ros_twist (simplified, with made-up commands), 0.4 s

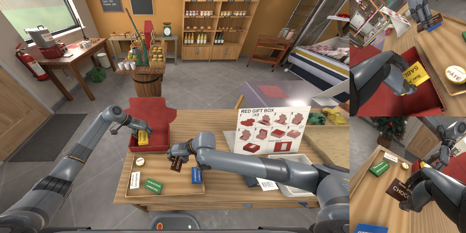R 390 -15 933, 1 1 -100, 29 96 2, 44, tips 17 13 123, 26 75 125, 6 74 124, -14 42 56. L 538 191 934, -1 -1 -100, -18 98 -1, 49, tips 18 -13 124, 26 -79 125, 6 -79 125, -14 -43 56. Base. Head 0 46. Camera 131 0 1521, 70 0 -72, 0 -100 0

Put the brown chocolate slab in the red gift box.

right_twist: {linear: {x: 0.080, y: 0.014, z: 0.008}, angular: {x: 0.01, y: 0.00, z: 0.20}}
right_gripper: {position: 0.030}
right_thumb: {thumb_x: 0.000, thumb_y: 0.000, thumb_z: 0.000}
right_index: {index_x: 0.000, index_y: 0.000, index_z: 0.000}
right_middle: {middle_x: 0.000, middle_y: 0.000, middle_z: 0.000}
right_ring: {ring_x: 0.000, ring_y: 0.000, ring_z: 0.000}
left_twist: {linear: {x: 0.088, y: 0.042, z: -0.092}, angular: {x: 0.00, y: 0.00, z: -0.32}}
left_gripper: {position: 0.035}
left_thumb: {thumb_x: -0.003, thumb_y: 0.000, thumb_z: 0.000}
left_index: {index_x: 0.000, index_y: 0.000, index_z: 0.000}
left_middle: {middle_x: 0.000, middle_y: 0.000, middle_z: 0.000}
left_ring: {ring_x: 0.000, ring_y: 0.000, ring_z: 0.000}
cmd_vel: {linear: {x: 0.000, y: 0.000}, angular: {z: 0.000}}
head: {pan: 0.00, tilt: 0.00}
